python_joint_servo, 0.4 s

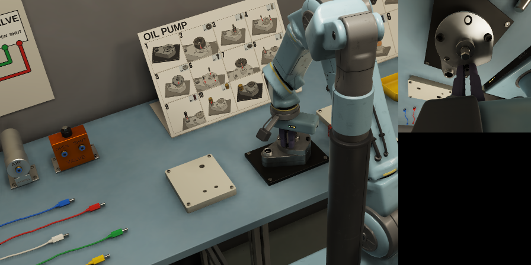R joints -11 16 -13 129 -5 41 35, 423 3 74, 0 0 -100, -77 -63 0, 8. Torso joints 437. Camera -518 540 972, 75 -25 -61, -40 -91 -12
arm.servo_j([-0.198, 0.278, -0.219, 2.257, -0.084, 0.717, 0.603])
arm.gripper.move(0.008)
torso.move(0.437)

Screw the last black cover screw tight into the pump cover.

arm.servo_j([-0.364, 0.300, -0.431, 2.249, 0.021, 0.735, 1.359])
arm.gripper.move(0.000)
